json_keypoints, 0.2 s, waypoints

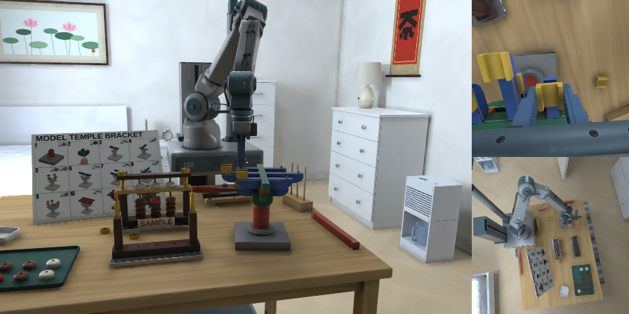R 478 52 978, 0 0 -100, -98 22 0, 31. Base. Camera 1556 -215 1217, -95 22 -20, 23 97 1
{"arm": {"points": [477.8, 52.0, 1098.3, 502.6, 46.8, 978.3, 453.2, 57.7, 978.3]}, "base": [0.0, 0.0, 0.000]}

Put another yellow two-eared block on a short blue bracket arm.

{"arm": {"points": [477.8, 52.1, 1095.2, 500.2, 47.4, 975.2, 455.7, 57.3, 975.2]}}
